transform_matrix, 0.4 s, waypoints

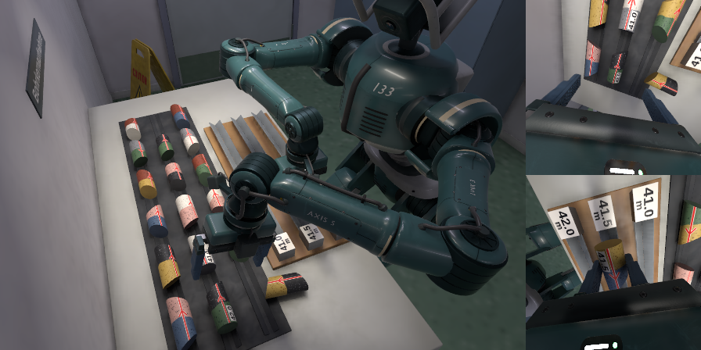R 324 86 97, 0 1 -100, 100 1 0, 41. L 548 241 163, 27 -1 -96, -96 -1 -27, 110. Base. Camera 623 591 732, -27 -66 -70, -92 39 -1
right matrix: -0.011 1.000 -0.001 0.324 1.000 0.011 0.008 0.086 0.008 -0.001 -1.000 0.097; gripper: 0.041
left matrix: 0.004 -0.963 0.271 0.548 -1.000 -0.006 -0.006 0.241 0.008 -0.271 -0.963 0.163; gripper: 0.110
base: 0.000 0.000 0.000

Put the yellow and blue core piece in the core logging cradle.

right matrix: -0.012 1.000 -0.001 0.319 1.000 0.012 0.013 0.097 0.013 -0.001 -1.000 0.090; gripper: 0.031
left matrix: 0.004 -0.963 0.271 0.548 -1.000 -0.006 -0.006 0.240 0.008 -0.271 -0.963 0.163
